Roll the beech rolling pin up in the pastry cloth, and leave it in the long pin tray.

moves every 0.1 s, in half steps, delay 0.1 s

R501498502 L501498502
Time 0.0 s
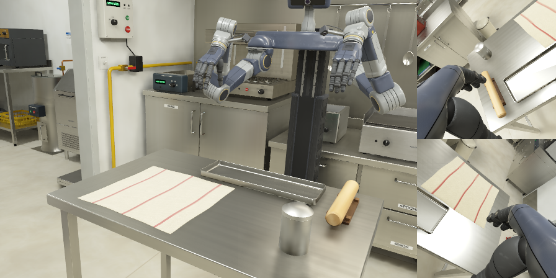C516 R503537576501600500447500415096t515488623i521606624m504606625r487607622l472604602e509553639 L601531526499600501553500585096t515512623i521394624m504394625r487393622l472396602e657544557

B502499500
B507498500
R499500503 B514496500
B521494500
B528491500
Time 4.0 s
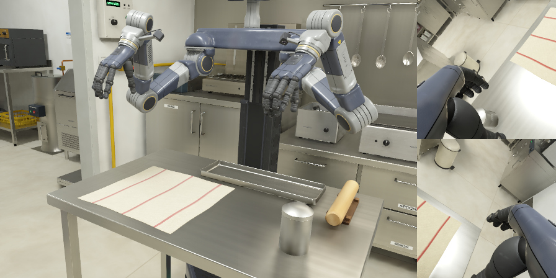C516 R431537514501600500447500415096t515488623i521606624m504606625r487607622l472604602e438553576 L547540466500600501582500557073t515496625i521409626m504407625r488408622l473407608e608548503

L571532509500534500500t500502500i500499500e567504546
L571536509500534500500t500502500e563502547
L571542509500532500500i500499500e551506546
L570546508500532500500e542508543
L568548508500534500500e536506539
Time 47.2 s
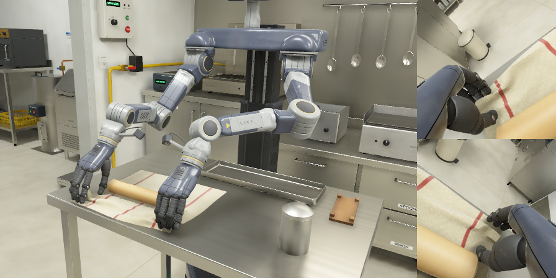C516 R421605482500600499448499415050t518541623i521606624m504607625r488606622l472602603e451571580 L479606446498600500553501585025t516463624i521420627m504427625r488427621l469411609e567552498

hold
Rt499493499i500496501m500496500r500496500l500498501
Rt500498501i500492502m500482501r499488502l499490505
Rt500500502i500482504r499482503l496489505
Ri500482503m500484501r499482502
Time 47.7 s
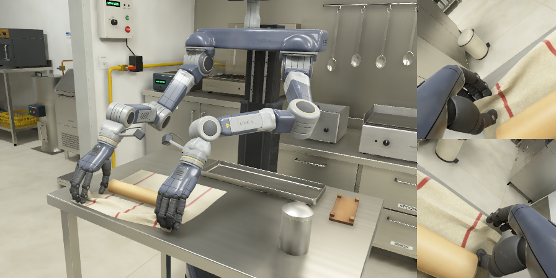C516 R421605481500600499448499415052t516536622i521602625m504604624r488602622l472598606e451571580 L479606446499600500553501585022t516463624i521426626m504427625r488427621l469411609e567552498

Ri500484502m500486501r500482500l498495502
Rm500487501r501487499l500495501
Ri500490500m500487500r501490498
Rm500490500l501498500
Ri500492499m500493499l501496500
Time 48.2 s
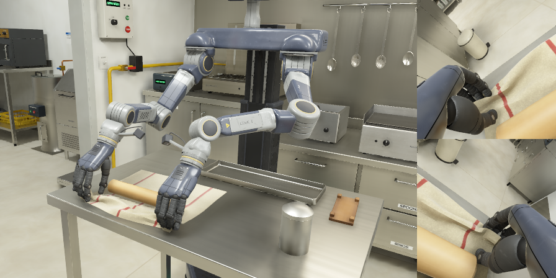C516 R421604481500600498448498415031t516537624i521586628m504580626r488576623l469586610e451571580 L479606446499600500553500585021t516463624i521426626m504427625r488427621l469411609e567552498

Ri500492499l502495500
Ri500492499l501495500
Ri500492498l501495500
Ri500493499l501495500
Rl501495499
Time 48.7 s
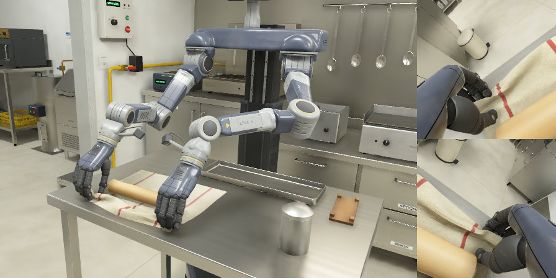C516 R421604481500600498448499415023t516537624i521577626m504573625r488574622l471580610e450571580 L479606446499600500553500585021t516463624i521426626m504427625r488427621l469411609e567552498

Rt499497501
hold
Rt500498501 Li500507500m500508500r500507500l502496498
Rt499498501 Li501508501m500512498r499511500l499504501
Li501513498m500513497r499511500l498516503
Rt499498500 Li500514497m500513495r500511498l498515503
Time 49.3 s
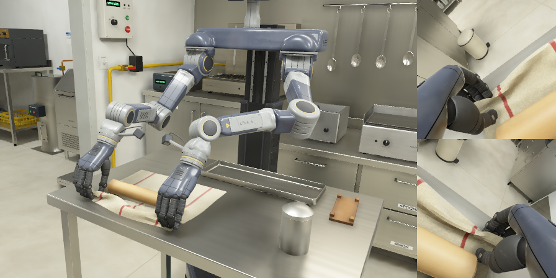C516 R421604481501600499448499415020t516538624i521574625m504573625r488574622l472575609e450571580 L479606446499600500553500585016t516463624i521430626m504434625r487433622l470412610e567552498

Rt498498499 L503512503501500497500i499514496m500512496r501512497l497509501
Lt500502501i499512497m501512496r501511497
Rt500498500 Lt499503501i499511497l497499500
Rt501499501 Li499508497
Rt501500501 Lt498503501
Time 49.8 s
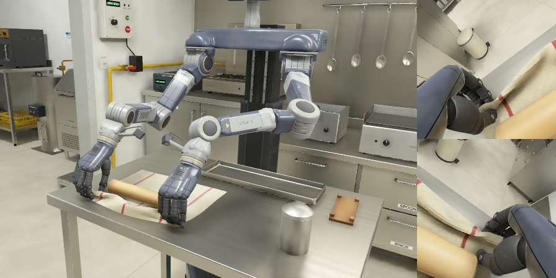C516 R421604481500600499448499415021t515536623i521573625m504572625r488574622l472575609e450571580 L479606446499600501553500585000t516462624i521448622m505452619r488450618l467431613e566552498

Lt497503501l500499500
Lt497503501
Ll501501500
Rt501501500 Lt497503501
Rt501502500i500493500m500492501r500493500l500493500
Rt501504499i501490500m500488498r499488499l498490501 Lt496503501l501502500
Rt501500500i501487498m500487497r499488499l498490501
Rt500498500i500487497m500486495r500488498l500491501 Ll501502500
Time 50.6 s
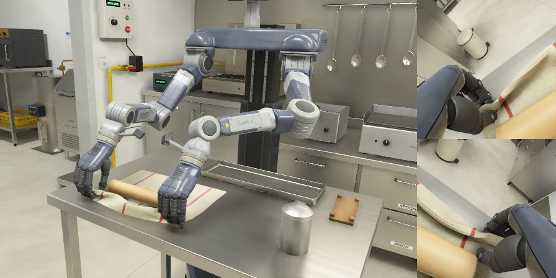C516 R421604481500600499448499415013t516539624i521568626m504565625r487567622l471569609e450571580 L479606446499600501553500585000t515463625i521450622m505453619r488450618l467430613e566552498

Rt500497501i499487497m501488496r501488497l502491500 Lt496503500l501502500
Rt499493502i499489497m501489496r501490497
Rt498491503i499489497 Lt496503499
Rt498489503 Lt496502499
Rt497489503 Lt496501500
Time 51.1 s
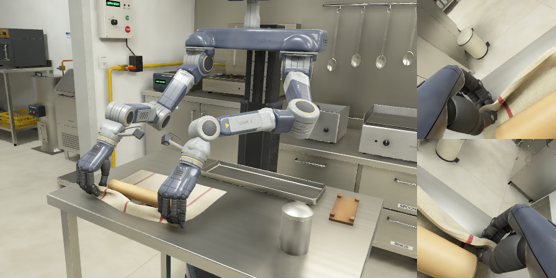C516 R421605481501600499448500415000t516538624i521553623m505549620r488551618l472557610e450571579 L479606446499600501553500585000t515464624i521450621m505453618r488450618l468433613e566552498

Rt498490502 Lt496499501
Rt498492501 Lt496498501
Rt499496500 Lt496497501
Rt500499500 Lt497496500
Rt501502500
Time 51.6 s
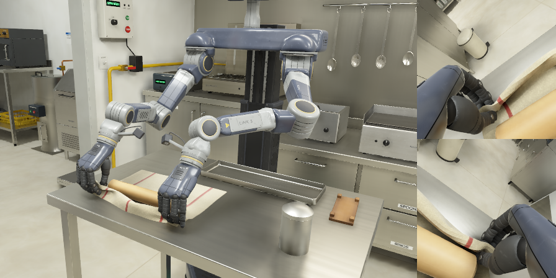C516 R421604481501600500448500415000t514533625i520547621m505547618r488550618l472557610e450571579 L479606446499600501553500585000t514464625i521450621m505453619r488450618l468433613e566552498

Rt501507499i501507504m499507507r500502504l500495500 Lt501496499i500490504m499494506r500498503l502513498
R500512506t501508499i501506504l500494500 L504508500m499495506l504518496
R500508504t501508499i501509503m499504505r500500502l501493499 L504506500m499497505r500500503
Rt500506500m500497501r500495500 L502504499m500503501r500503501
Rt500505500 Lm500505500r500504500
